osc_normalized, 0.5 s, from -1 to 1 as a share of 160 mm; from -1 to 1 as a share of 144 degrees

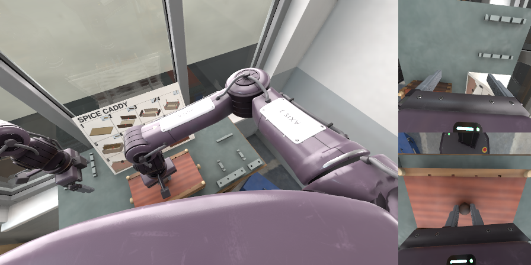R 292 105 107, -1 -1 -100, -42 91 0, 26. L 340 386 149, 0 0 -100, 94 33 0, 110. Base. Camera 123 -7 711, 52 -8 -85, -15 -99 0

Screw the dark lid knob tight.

[0.000, 0.000, 0.000, -0.002, 0.000, 0.000, 0.32, 0.000, 0.000, 0.000, 0.000, 0.000, 0.000, -1.00, 0.000, 0.000, 0.000]
